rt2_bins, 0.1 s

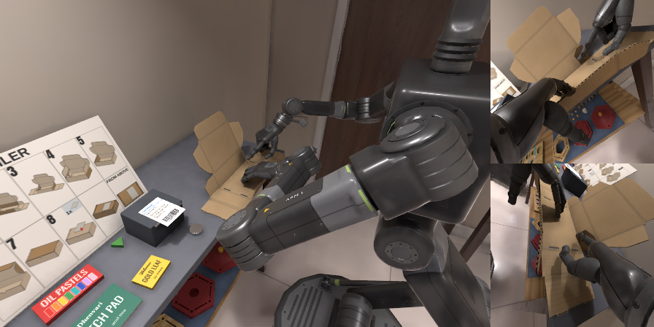R 455 -206 805, 4 8 -100, 52 85 9, 3, tips 56 74 95, 36 144 95, 5 40 64, -10 37 59, -24 37 54. L 383 -26 804, 21 -6 -98, -97 12 -22, 96, tips 15 12 123, 21 -106 124, 4 -106 126, -13 -107 121, -28 -105 102. Base. Camera 97 631 1364, 40 -74 -55, -88 -48 1

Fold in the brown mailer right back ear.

0 128 128 128 128 128 128 238 128 128 128 124 129 128 128 128 128 128 128 128 128 128 128 128 128 128 128 128 128 0 128 128 128 128 128 128 128 128 128 128 128 128 128 128 128 128 128 128
